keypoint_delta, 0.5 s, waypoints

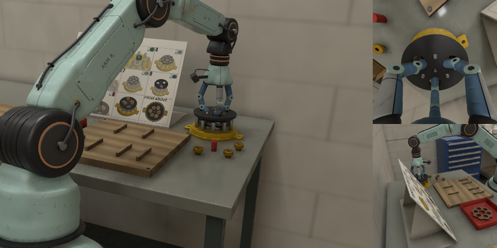R 110 337 1185, 0 100 0, -9 0 100, 37, tips 0 -26 145, 23 13 145, -23 13 145. Base. Camera 409, 2 31 95, 100 -6 0

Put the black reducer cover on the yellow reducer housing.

R500508500499500513501500487t500499500i499500500m501500500 B500500500
